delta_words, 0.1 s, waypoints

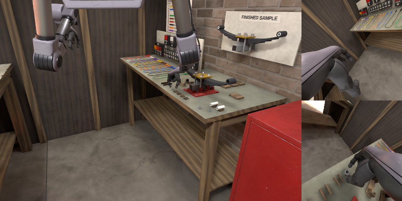R 147 461 1242, 0 100 0, -75 0 66, 13, tips 15 27 124, 22 66 126, 5 43 74, -11 40 66, -27 38 60. L -450 210 1208, 0 100 0, 0 0 -100, 38, tips 15 -10 115, 24 -82 117, 5 -43 74, -11 -40 66, -27 -38 59. Base. Camera 1353, 0 41 91, 100 1 0

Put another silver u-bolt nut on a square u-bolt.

R down 14 ccw 1 close 1t500500500i500500500m500500499r500500499l500500500 L right 0 close 1t499500500i500500500m500500500r500500500l500500500 B500501500
